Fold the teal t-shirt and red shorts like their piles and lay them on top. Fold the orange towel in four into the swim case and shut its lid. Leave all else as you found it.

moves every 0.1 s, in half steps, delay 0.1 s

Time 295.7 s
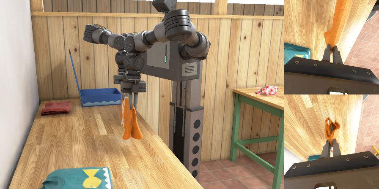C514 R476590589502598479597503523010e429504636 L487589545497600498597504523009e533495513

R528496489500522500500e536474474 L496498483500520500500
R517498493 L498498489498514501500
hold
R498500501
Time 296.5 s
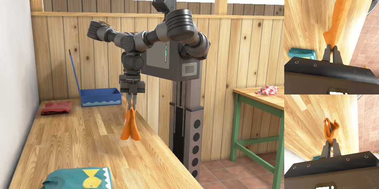C514 R481589587499598479599503511010e434501633 L486589543496600498599504511009e534495512

B500500489
B500500482
R498498504 B500500476
B500500472
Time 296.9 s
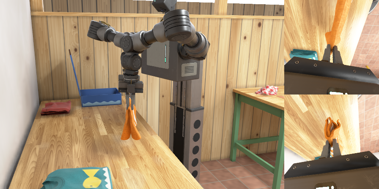C514 R478590589498598479600504507010e433501638 L481589545496600498600504507009e527495513

L498500501 B500500466
B500500460
B500500456
L499498503 B500500451
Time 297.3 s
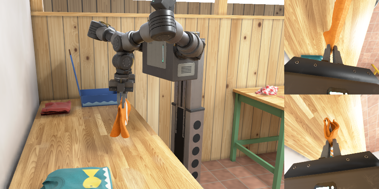C514 R471589597496598479600504496010e431501652 L469589553496600499600504496009e510495517

R498500504 L499498503 B500500446
B500500441
B500500438
B500500433
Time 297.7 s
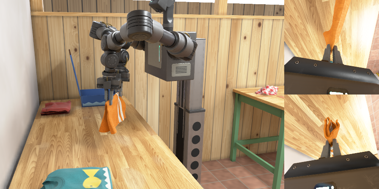C514 R461589611492598480598503479010e432501673 L452589568496600499598504479009e485495525

B500500429
L499500503 B500500426
B500500424
B500500423
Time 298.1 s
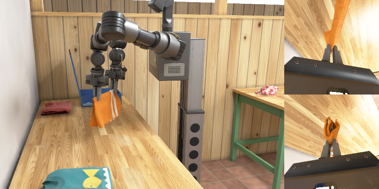C514 R453589631488598483591503458010e438501698 L434589591496600500591504458009e457495543

R501498502500502500500 B500500420
B500500418
B500500416
B500500416
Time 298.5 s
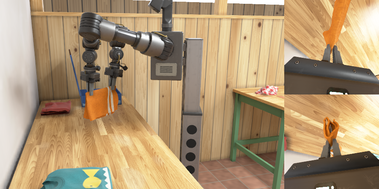C514 R449589655484598486577503437010e451501724 L421589621496600501578504437009e431495569

B500500415
L500498500500502500500 B500500415
B500500414
B500500415
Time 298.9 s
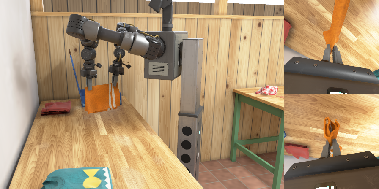C514 R452589681481598490559503419009e471501746 L415589654496600502559504419009e412495602

B500500416
B500500419
B500500421
B500500423
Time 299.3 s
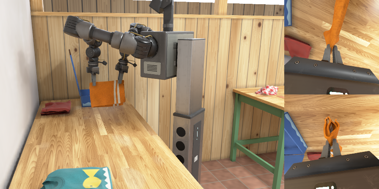C514 R460589704479598495536503407009e495501763 L419589688497600503536504407009e402495637

B500500425
B500500430
L502498499500500500500 B500500432
B500500437
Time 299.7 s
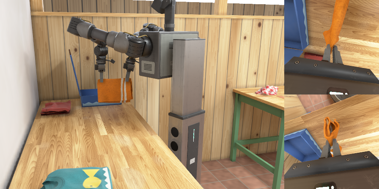C514 R471589720479598500517503402009e513501770 L427589712498600504517504402009e400495662

R501500497 L501500497 B500500440
B500500445
B500500448
B500500454
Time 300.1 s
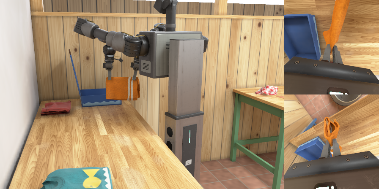C514 R485589734479598504497503400009e539501774 L440589735499600504497504400009e404495694

L499498498 B500500459
B500500464
B500500470
B500500476
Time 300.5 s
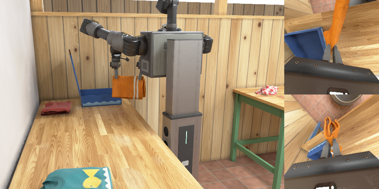C514 R494589741480598506486503401009e549501775 L449589747499600504486504401009e408495707

L499500498 B500500482
R497500499 B500500487
B500500493
L499500498 B502500501
